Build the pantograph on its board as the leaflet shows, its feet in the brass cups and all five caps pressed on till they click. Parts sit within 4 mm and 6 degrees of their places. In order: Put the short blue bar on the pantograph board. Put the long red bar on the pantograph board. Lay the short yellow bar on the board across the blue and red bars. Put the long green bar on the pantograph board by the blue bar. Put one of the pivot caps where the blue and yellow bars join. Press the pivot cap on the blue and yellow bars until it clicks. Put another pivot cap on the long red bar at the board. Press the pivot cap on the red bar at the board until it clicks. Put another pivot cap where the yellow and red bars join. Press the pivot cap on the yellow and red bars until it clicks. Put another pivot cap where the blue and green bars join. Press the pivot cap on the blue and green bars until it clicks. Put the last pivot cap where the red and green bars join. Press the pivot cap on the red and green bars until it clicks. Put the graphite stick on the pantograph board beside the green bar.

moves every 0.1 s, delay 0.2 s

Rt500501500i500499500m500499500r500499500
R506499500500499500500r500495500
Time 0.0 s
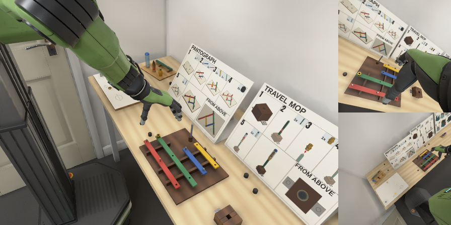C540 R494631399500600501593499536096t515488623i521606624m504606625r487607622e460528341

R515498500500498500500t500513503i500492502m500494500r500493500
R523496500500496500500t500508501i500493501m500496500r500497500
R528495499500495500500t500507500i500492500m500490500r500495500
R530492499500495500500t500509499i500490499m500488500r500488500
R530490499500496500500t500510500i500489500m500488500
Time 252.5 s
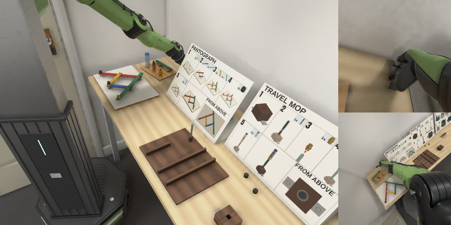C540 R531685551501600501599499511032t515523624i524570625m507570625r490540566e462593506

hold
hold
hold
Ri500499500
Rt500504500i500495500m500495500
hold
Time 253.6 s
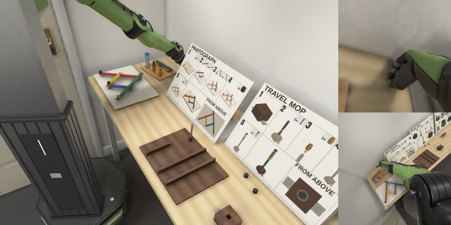C540 R531686551501600501599499511018t515529624i524561626m507562625r490540566e462594506

Rt500504500i500494500m500495500
Rt500499500i499499499m500495500
Ri499500499m500495500
Rt500507498i499495499m499498499
Rt501516496i499491498m499497498r500500497
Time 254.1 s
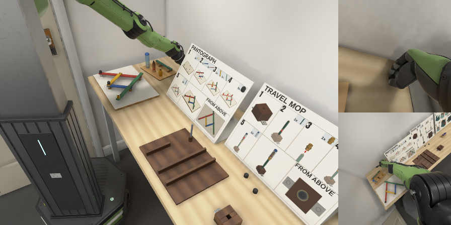C540 R531686551501600501599499511012t515529625i524557625m507555626r490540566e462594506

Rt501514496i499492498
Rt502514496i498492497m500496497r500500497
Rt502514496i497491497m500495497r500500497
Rt502514496m500494497
Rt502515495r500500497
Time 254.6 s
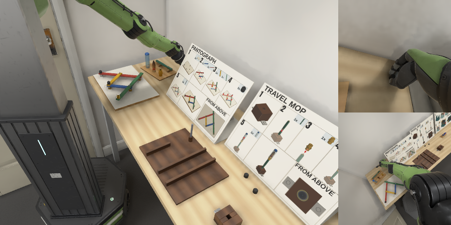C540 R531686551501600501599499511008t514533624i524556626m506556625r490540562e462594506

Ri498490496r500501497
Rt503516495
R500497499r500501498e500497500
R500490499t503516495i498490496r500501498e500491500
R500482500t503517495i497489496m499494497e500483500
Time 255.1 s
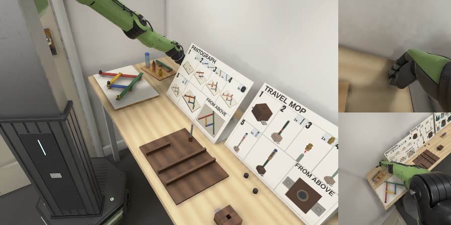C540 R531685550501600501599499511008t515533624i524556626m506556625r490541558e462593506

R499479500r500501499e500480499
R499482500m500493497r500501499e500483499
R499490500t502517494i497488495
hold
Rt501518494
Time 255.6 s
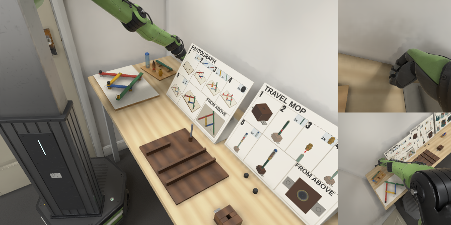C540 R531677551501600501599499511007t516533624i524556626m506556625r490543556e463585505

Rm499492496
Rt502519493
hold
R497498501499501500500
R494496503498501501500
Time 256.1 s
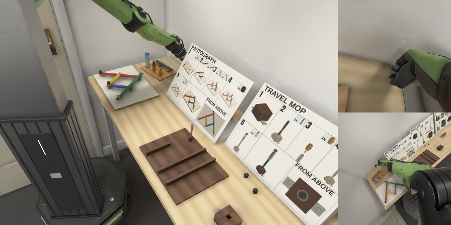C540 R531677551501600501599499511007t515534624i523555626m506556625r490543556e463586505

R491495505497501501500
R490493507497501501500
R488491506497501501500
R487491505497501500500
R486491504497501500500
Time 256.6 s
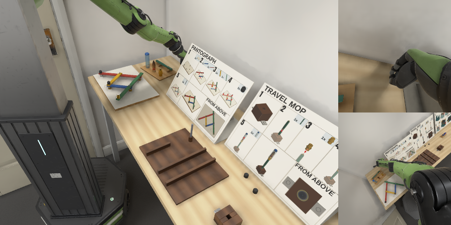C540 R526674553501600496600500509007t515534624i523555626m506556625r490543556e462587502

R486490503497501500500
R485489502497500500500
R485489500497500500500
R484490498498499499500t501518494i498487495
R484490497498498499500
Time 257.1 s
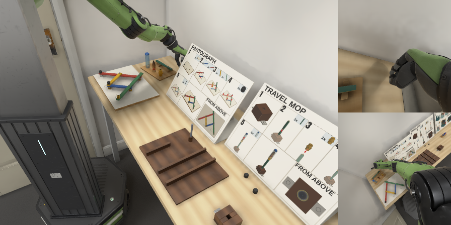C540 R519668554501600491600499508007t515534624i523555626m506556625r490543556e463590495

R483490496498497499500
R484490495499496499500
R483490493500494498500
R483491491501492498500
R483493489501490499500
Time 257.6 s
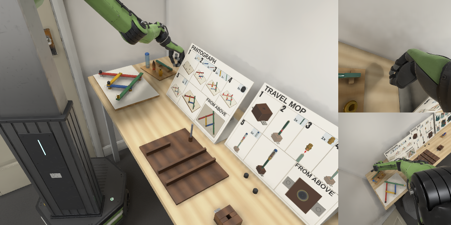C540 R510662551505599489599497515006t514534624i525554625m506556625r490543556e464591484

R484495489501488499500t504518493
R486496490502487499500
R488497491502487499500
R489499491502487500500
R490500492502486500500
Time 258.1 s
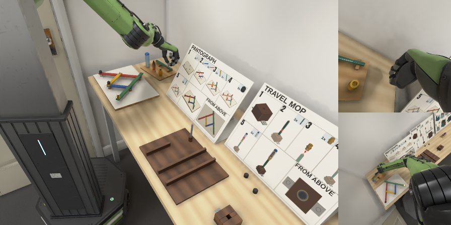C540 R503659546510599494593493536006t515534624i525554625m506556625r490543556e469589469

R490500492502486501500
R490500492502486501500
R489500492501486501500
R489500492501486501500
R489501492501486502500t503518494i496488494
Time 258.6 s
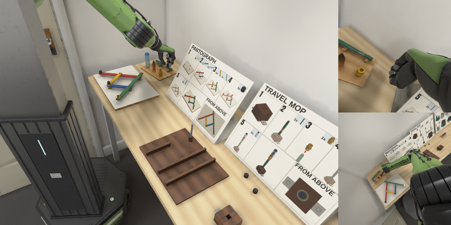C540 R498659542511599500581491558006t515534624i525554625m506556625r490543556e474582459

R489502492501486502500
R489501492500486502500
R489501492500486502500
R489501491500485502500
R488502491500486502500i497488495m500493497
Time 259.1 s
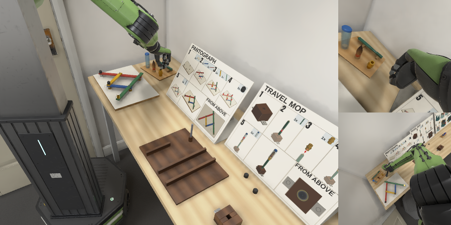C540 R492659538508600503563492577006t515533624i524554625m506556625r490543556e478575453

R488501491500486502500
R488499490500486502500
R488498490499486502500
R489499490499486502500
R490499490499486502500
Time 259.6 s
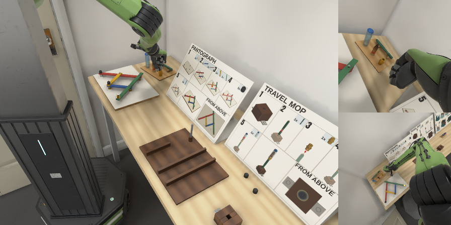C540 R485659534504600505540494591006t515534624i523554625m506556625r490543556e482568450

R490499490499486501500
R490499490499487501500
R491498489499487502500
R491498489499487502500
R491499489500487501500
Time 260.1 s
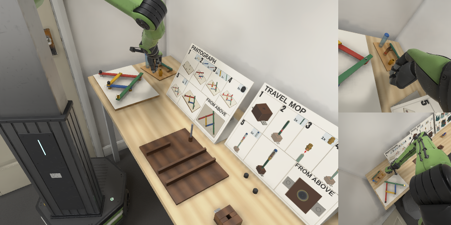C540 R479659529500600504516496599006t515534624i523554625m506556625r490543556e485561449

R491499489500488501500
R491497489499488501500
R492497489499488501500
R492498489500488500500
R493498490500488500500
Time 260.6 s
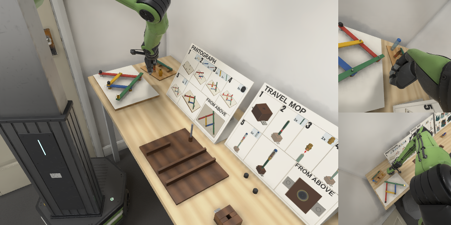C540 R474658523497600502493498600006t515534624i523554625m506556625r490543556e488555450

R494497490499489500500
R495497491499489500500
R495498492499489500500
R495498492499490500500
R494497493500491500500
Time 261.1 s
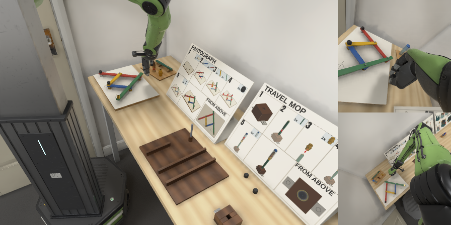C540 R471657518498600501472499596006t515534624i523554625m506556625r490543556e490551452

R494497493500491500500
R496497493500491500500
R497498494500492499500
R497498495500493499500
R498498497500494499500
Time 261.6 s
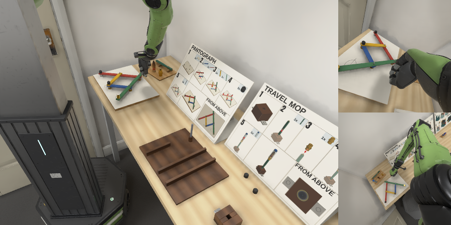C540 R468656514498600500457499590006t515534624i523554625m506556625r490543556e491547454

hold
hold
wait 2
B500500501
B500500510
R499500500 B500500524
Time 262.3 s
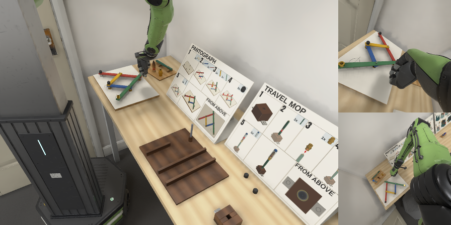C540 R468655513499600500452499588006t515534624i523554625m506556625r490543556e492546455

B500500540
B500500553
R499500502t503517494i497487494 B500500564
B500500570
B500500573
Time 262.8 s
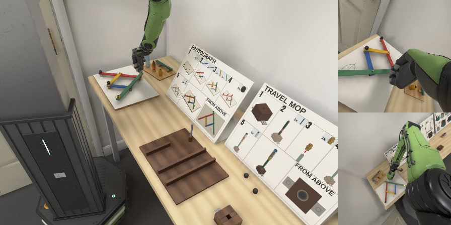C540 R457655528499600500439499579006t515534624i523554625m506556625r490543556e490546474

R499500500 B500500572
B500500569
B500500561
B500500551
B500500539
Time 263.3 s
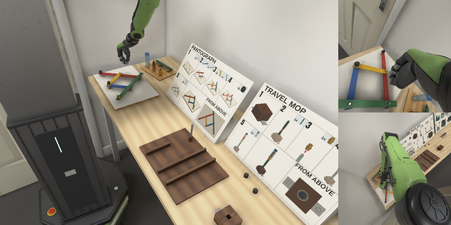C540 R434655548499600500420499561006t515533624i523554625m506556625r490543556e481546504

R501500499 B500500524
B500500509
R501500499
R501500499
hold
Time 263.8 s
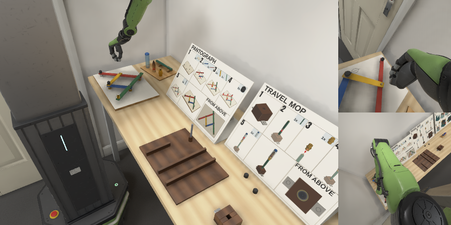C540 R427655553499600500416499554006t515533624i523554625m506556625r490543556e476546513

hold
hold
R500500499
hold
R500500498
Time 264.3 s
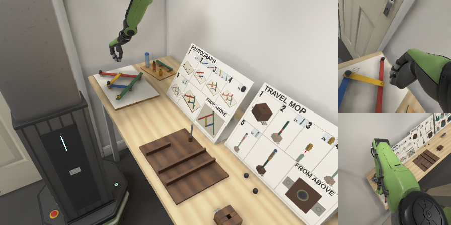C540 R427655552499600500416499554006t515533624i523554625m506556625r490543556e476546513

R499500498
hold
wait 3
R500500500
R500505500e500505501
R500513500e500513501
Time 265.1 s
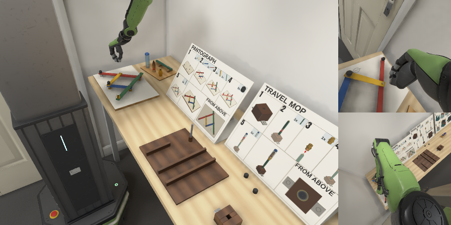C540 R427656552499600500416499554006t515533624i523554625m506556625r490543556e476546512

R500521500e500521498
R500526501e500525496
R499526501e500526496
R499524500e500523499
R499519500e500518505
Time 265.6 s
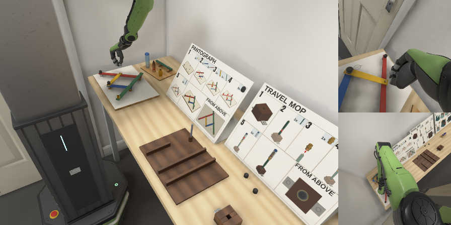C540 R427665552499600501416499555006t515533624i523554625m506556625r490543556e476557511

R499510500
hold
hold
hold
hold
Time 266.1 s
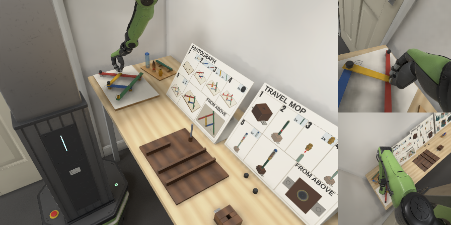C540 R427671552499600500416499554006t515533624i523554625m506556625r490543556e476562512

hold
R500504501e500503502
R500508500e500508502
R499511500e500511501
R499508500
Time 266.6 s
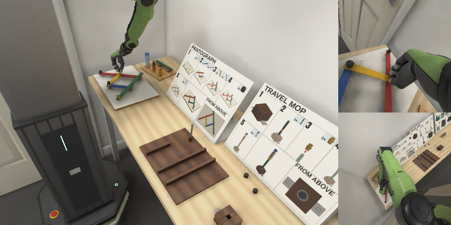C540 R427673552499600500416499554006t515533624i523554625m506556625r490543556e476563512

hold
Rt503519494i498491496m500495498
hold
hold
Rt501514496i499494497m500497499
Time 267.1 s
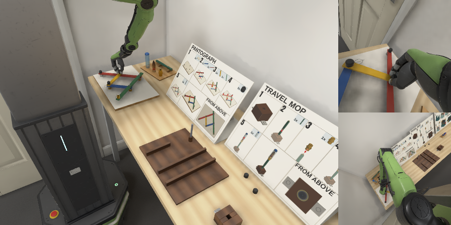C540 R426674552499600500416499554006t515531624i523552624m506554624r490543556e476565512

Rt500504499i500498499m500499500
Rt500499500i500501500m500501500
Rt500498500i500503500m500502500
Rm500502500
hold
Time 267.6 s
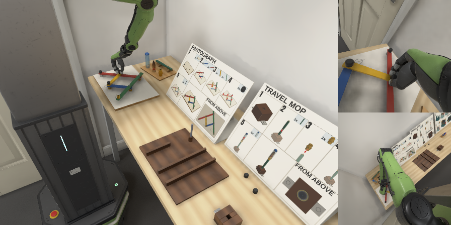C540 R426675552499600500416499554011t514529624i524553624m507555624r490543556e476565512

Ri499500500
hold
hold
hold
Rm500501500
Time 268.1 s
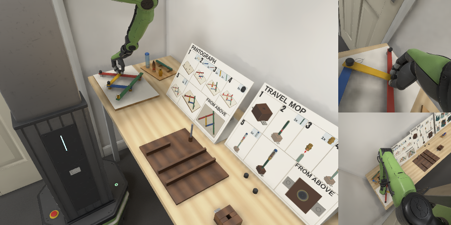C540 R427675552499600500416499554012t514528624i523555624m507556624r490543556e476565512

hold
Rt501500500
Ri500499501
Rm500499500
hold
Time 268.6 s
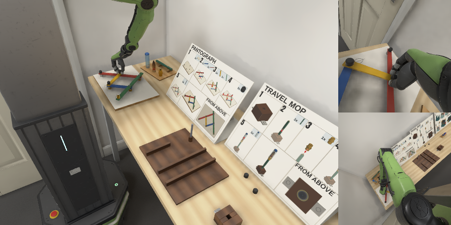C540 R427675552499600500416499554013t515528624i523555624m507557624r490543556e476565512

hold
R499499500i500500499
hold
R499499500t500501499
R499499501
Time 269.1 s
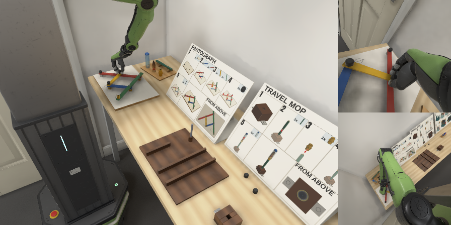C540 R427675552499600500416499554013t515528624i523554624m507557624r490543556e476565512

R498499501
R498499501t499501500
hold
hold
hold
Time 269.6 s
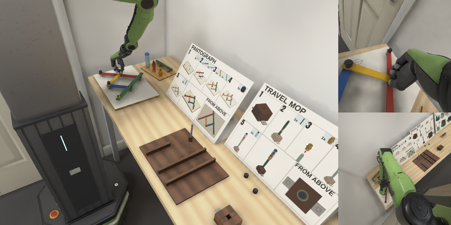C540 R426674552499600500416499554012t515528624i523555624m507557624r490543556e476565513

hold
hold
R499500499
Rt500501500
hold
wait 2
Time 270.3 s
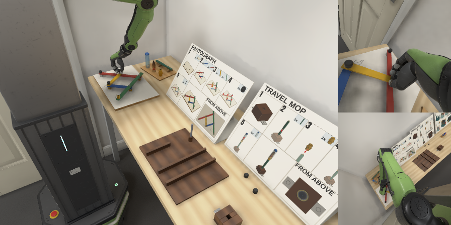C540 R426674552499600500416499554012t514528624i523555624m507557624r490543556e476565513

hold
R500502500m500500499
R500505500e500505500
R500506500t501501500
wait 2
Rm500500501
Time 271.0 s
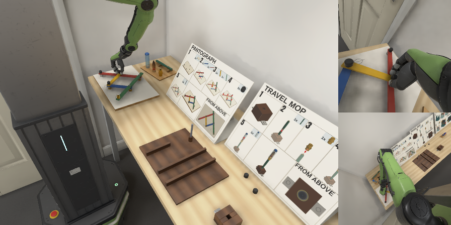C540 R426676552499600500416499554012t515528624i523555624m506556622r490543556e476567513

hold
Rt500502499m500500502
hold
Rt500494500i501512501m500513503r500499503
Rt500493500i501513501m500517503r500499505
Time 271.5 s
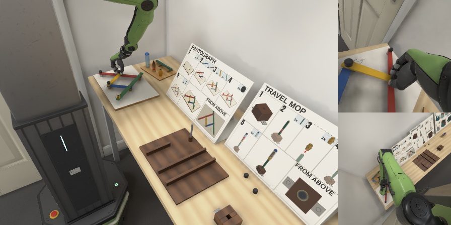C540 R426676552499600500416499554012t515528624i523555624m506556623r490543556e476567513

Ri500511501m500519503r500499505
Rt500500501m500505500r500499506
Rt500502500i500502500m500498499r500499505
Rr500499504
Rt500501500m500498500
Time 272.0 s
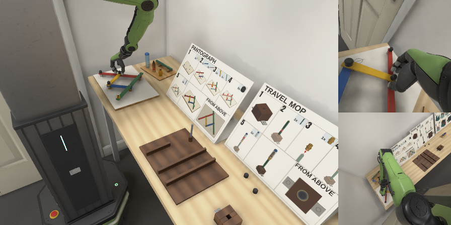C540 R426676552499600500416499554033t515522624i523568625m506572625r490541563e476567513

hold
hold
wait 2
R500495500e500495500
R500488500e500488500
R500482499e500482500
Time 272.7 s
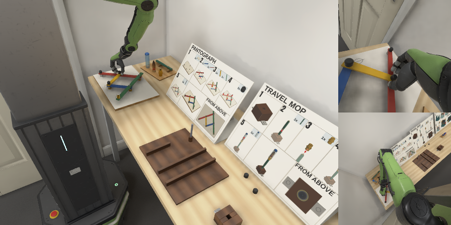C540 R426675552499600500416499554030t515524624i524569625m506569625r490540566e476566513

R500482499e500482500
R500488499
hold
hold
hold
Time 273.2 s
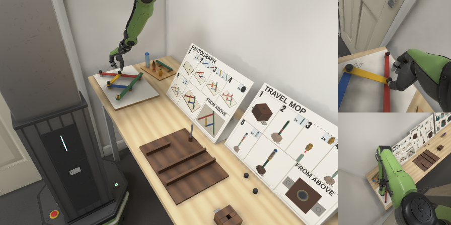C540 R426669552499600500416499554030t515524624i524569625m506569625r490540566e476559512

hold
R499500500
Rt504502500i501505501m500501500
Rt527514498i502523500m500513503r500499507
Rt547534486i503549491m500542502r499508533
Rt545551469i502557480m499559493r495549553
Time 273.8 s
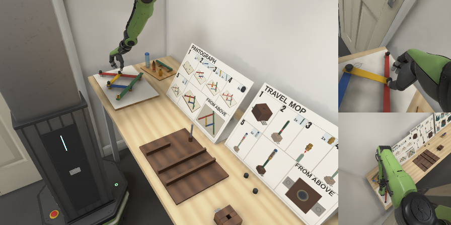C540 R426669552499600500416499554033t524528625i525577626m506573626r490540568e476560513

Rt519559458i500543477m498564475r494593530
Rt494547463r494589497
Rt486526481i500509492m499518485
Rt491507496i499500501m499503497r499513491
Rt498493506i494478517m499478515r500494504
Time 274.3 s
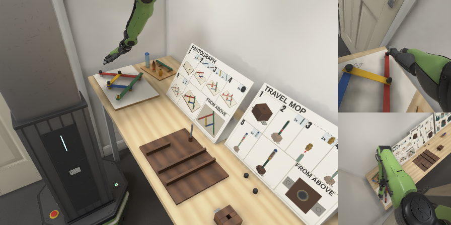C540 R426669552499600500416499554030t561600576i526639602m505651605r483637605e476560513

Rt494478512i490445527m499427518r502455518
Rt484465510i493423519m501401483r505414497
Rt471458500i498434504m503425453r507417460
Rt474465493i501463497m502469456r506454451
Rt482480495r502489470
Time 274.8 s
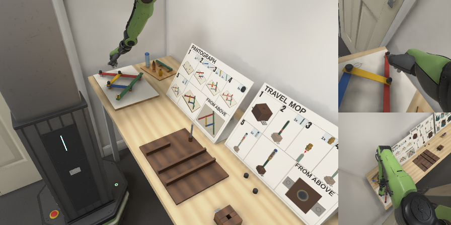C540 R426669552499600500416499554000t541567588i516561628m505549595r488551600e476560513

Rt492492497i500496499m500499494
Rt497498498r500500494
R500500500t498498499
R501500501t498499499
R502501501t499499498
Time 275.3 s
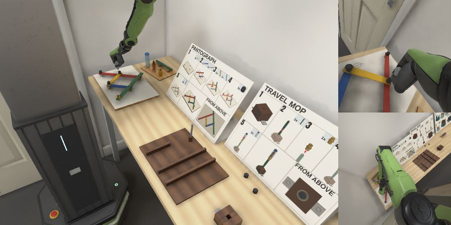C540 R426669552499600500416499554000t523545583i517549625m506543575r490540567e476560513

R503501501t499500498
R503501501
R502501501
hold
R500500500
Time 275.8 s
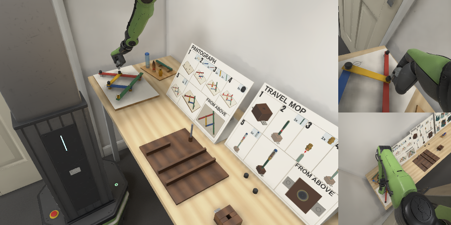C540 R427669553499600500416499554000t521544580i517548625m506543575r490540566e476560513

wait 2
R500501500
R500506500e500506500
R500510500e500510500
R500509500
hold
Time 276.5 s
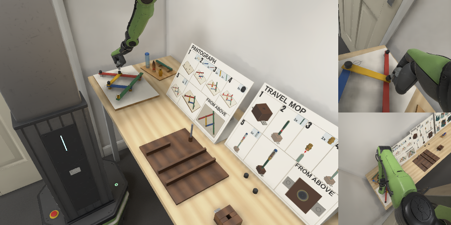C540 R427671553499600500416499554000t521544580i517548625m506543575r490540566e476562513

hold
Ri499505502
hold
Ri499506502
hold
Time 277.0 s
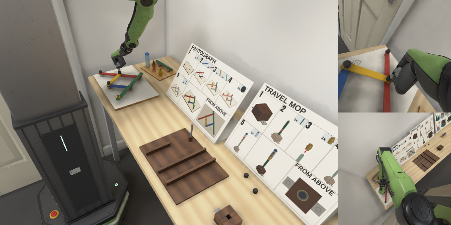C540 R427672553499600500416499554000t521544580i518544623m506543575r490540566e476563513

R504503498
R505503498i499507502
R506504497
R506504497
R506505497
hold
R507505497i499509503
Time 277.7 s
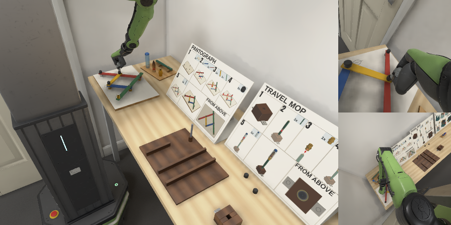C540 R427672553498600500416498554000t521544580i518545623m506543575r490540566e476563513

hold
Ri499508503
R507505497i498510503
R506505497
R505504497i498509503
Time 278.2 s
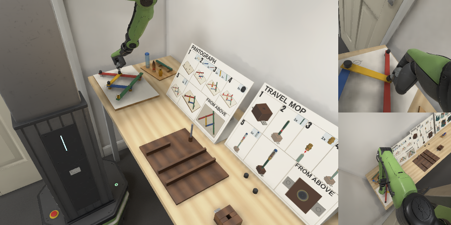C540 R427672553498600500416498554000t521544580i518545624m506543575r490540566e476563513

R504504498i498510503
R503503498
R502503498i498511503
hold
hold
